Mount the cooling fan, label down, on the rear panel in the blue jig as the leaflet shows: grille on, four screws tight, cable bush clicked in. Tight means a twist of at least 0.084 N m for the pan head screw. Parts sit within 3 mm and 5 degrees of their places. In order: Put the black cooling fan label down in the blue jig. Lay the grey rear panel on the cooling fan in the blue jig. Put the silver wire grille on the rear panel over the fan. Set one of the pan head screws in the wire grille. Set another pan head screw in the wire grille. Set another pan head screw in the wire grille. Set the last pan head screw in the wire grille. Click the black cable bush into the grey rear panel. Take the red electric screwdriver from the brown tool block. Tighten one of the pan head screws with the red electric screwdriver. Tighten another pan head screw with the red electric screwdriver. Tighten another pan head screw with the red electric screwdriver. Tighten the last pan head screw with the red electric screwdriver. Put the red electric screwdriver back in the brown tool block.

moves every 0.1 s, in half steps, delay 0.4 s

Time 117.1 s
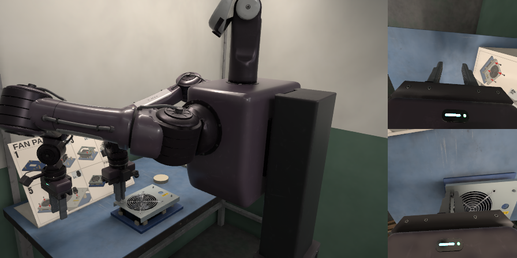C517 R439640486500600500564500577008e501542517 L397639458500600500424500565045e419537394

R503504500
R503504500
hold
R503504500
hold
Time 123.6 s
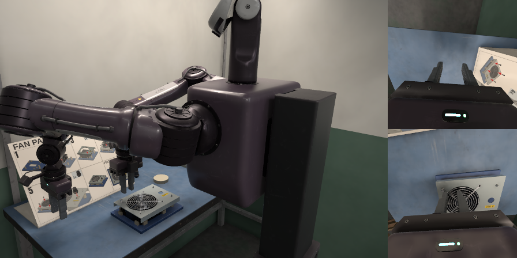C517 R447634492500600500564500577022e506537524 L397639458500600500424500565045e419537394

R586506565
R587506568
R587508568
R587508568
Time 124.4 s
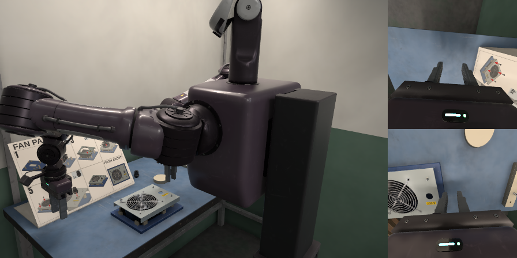C517 R484637522500600500564500576022e542535549 L397639458500600500424500565045e419537394

R587508568e605530498
R585508567
R573518556
R551536539e538528492
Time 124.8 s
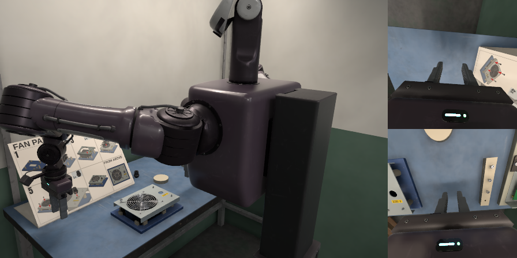C517 R503639536500600500564500577022e564536553 L397639458500600500424500565045e419537394

R529544521e517528498
R511538506e500526503
R503524500
R500510497
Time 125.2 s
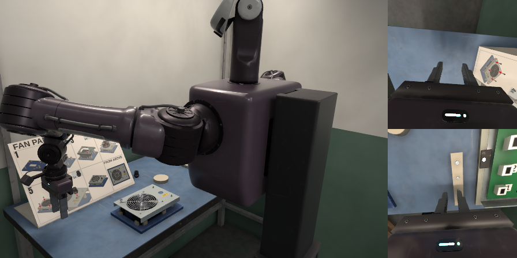C517 R520643550500600499564501576022e586542551 L397639458500600500424500565045e419537394

hold
hold
hold
hold
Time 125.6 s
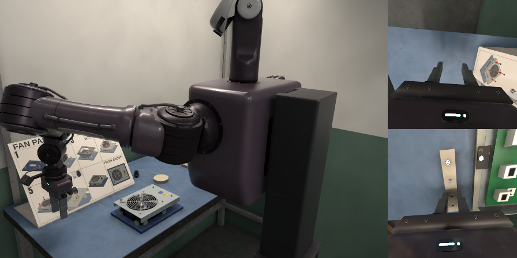C517 R522650552500600499564500576022e588547551 L397639458500600500424500565045e419537395

hold
R500498497
hold
hold
hold
R501498498500500500478
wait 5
R500494497
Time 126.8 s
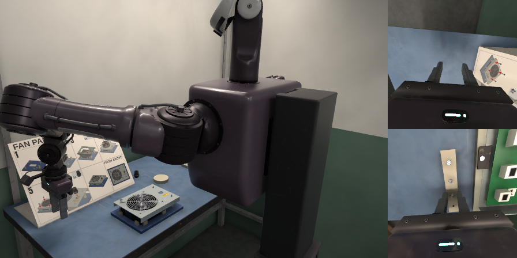C517 R522650551500600500565500576022e588547551 L397639458500600500424500565045e419537395

R500492497
R501490498
R501490498
R501486498
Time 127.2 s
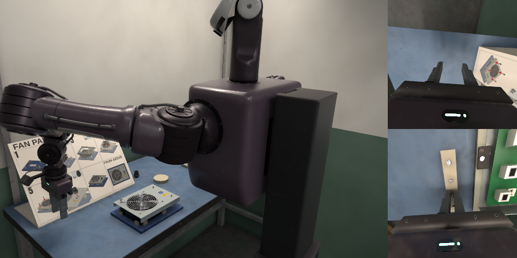C517 R522650552500600500565500576008e588547551 L397639458500600500424500565045e419537395

R499482494
R488466480
R472454462
R455464438
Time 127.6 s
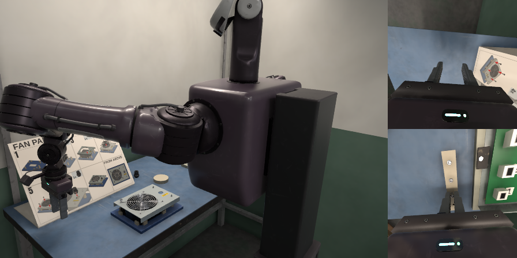C517 R522648551500600500565500576008e588546551 L397639458500600500424500565045e419537395

R443480421
R438488411e408486515
R437488410e402484510
R435488411
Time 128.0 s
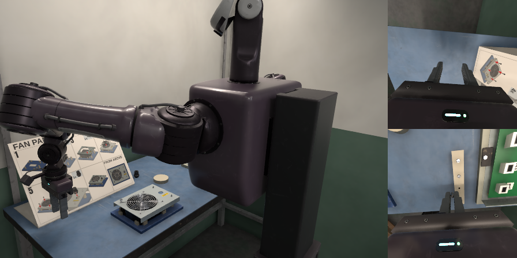C517 R518641546500600500565500576008e587545551 L397639458500600500424500565045e419537395

R437488410
R438488411e395494487
R437488413e391476476
R437488413e390476465
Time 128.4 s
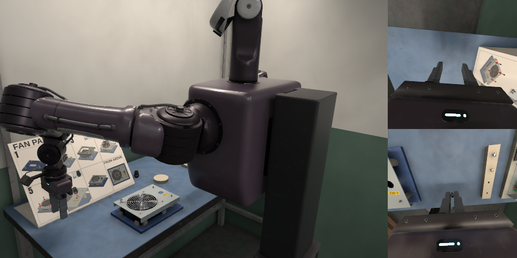C517 R503638527500600500565500576008e569542554 L397639458500600500424500565045e419537395

R437488413e391476453
R438488414e399476446
R438488414e407486443
R438490414
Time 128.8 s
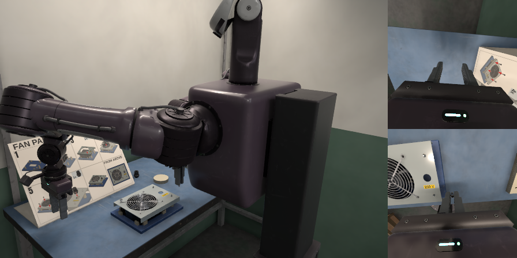C517 R489636508501600500565500576008e545540551 L397639458500600500424500565045e419537394

R440490412
R437490413e425484421
R442496419e433482417
R461516443
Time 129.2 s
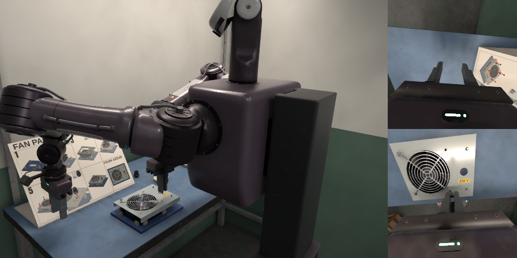C517 R475634489501600500565500576008e523535540 L397639458500600500424500565045e419537394

R481534469
R493526492500500503500
R502508501
hold
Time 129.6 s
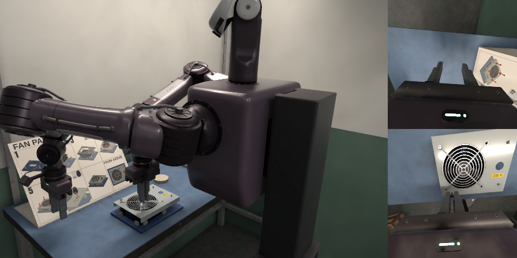C517 R461633470501600500564499576008e506533523 L397639458500600500424500565045e419537394

hold
hold
hold
hold
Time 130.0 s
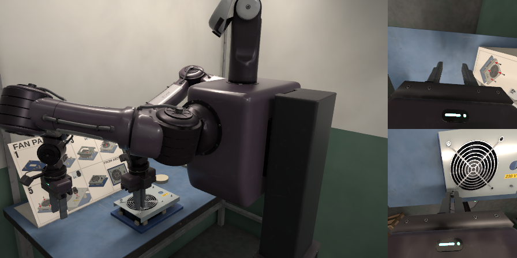C517 R460637468500600500565500576008e503536519 L397639458500600500424500565045e419537395

hold
R504498501
R504498501
hold
hold
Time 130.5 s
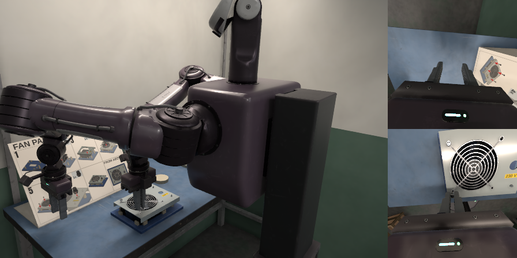C517 R459637468500600500564500576008e503536519 L397639458500600500424500565045e419537394

R503506503
R503510503
R504512501
R503510500
R503506500
R504504501
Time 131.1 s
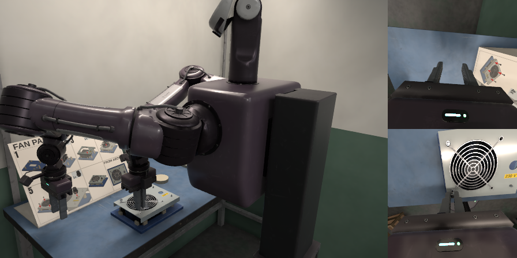C517 R460638469500600500564500576008e503537520 L397639458500600500424500565045e419537394

hold
hold
hold
R503500500
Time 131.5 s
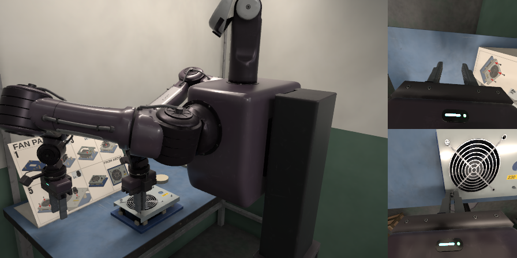C517 R460640469500600500564500576008e503538519 L397639458500600500424500565045e419537394

R503504500
R503504500
R503504500
hold
hold
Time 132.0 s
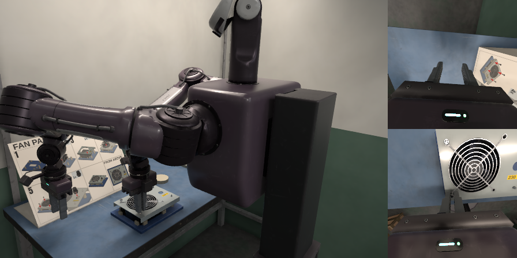C517 R460641469500600500564500576008e503538520 L397639458500600500424500565045e419537394

hold
R503498500498500499515
R503498500498500499514
hold
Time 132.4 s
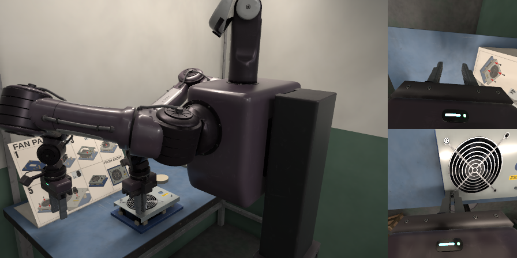C517 R460642469500600500564500576008e502539519 L397639458500600500424500565045e419537394

hold
hold
R502498501
R502492501
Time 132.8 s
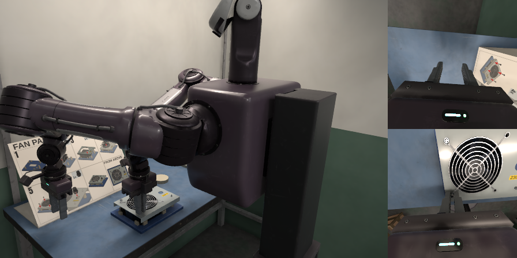C517 R460642469501600500564500576008e502539519 L397639458500600500424500565045e419537394

R503484500
R510472510
R520458526
R534464551
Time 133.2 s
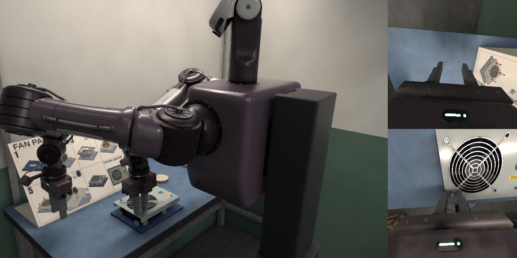C517 R460642469501600500564500576022e502539519 L397639458500600500424500565045e419537394

R548486575
R556502589e564488564
R559508592e570490562
R561508590e576494559
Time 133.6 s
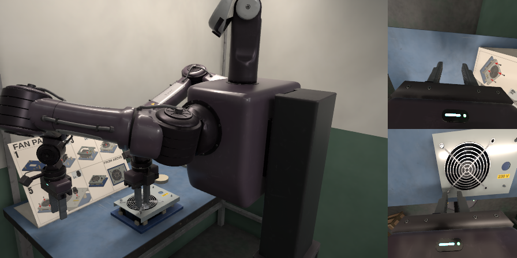C517 R462635472500600500564500576022e505535523 L397639458500600500424500565045e419537394

R561506590e578494550
R558506591
R558508591
R559508592
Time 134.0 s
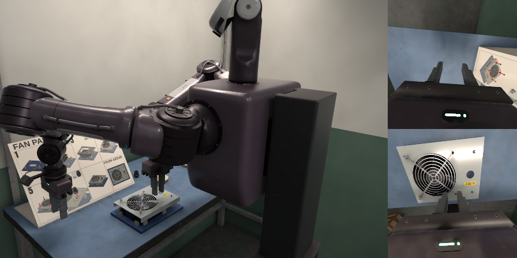C517 R474635492500600499564500576022e519532536 L397639458500600500424500565045e419537395

R559508592
R558506591
R558506591e590518519
R558506591e585524512
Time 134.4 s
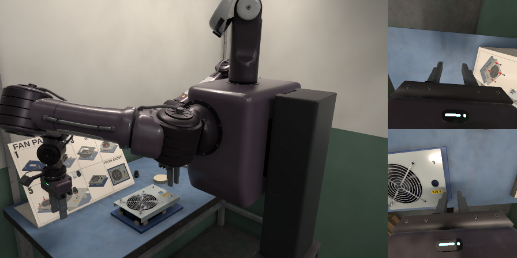C517 R487637512500600499564500576022e538531547 L397639458500600500424500565045e419537394

R559508589e582530507
R558508591e574528501
R558508591e565518496
R549518576e542518496
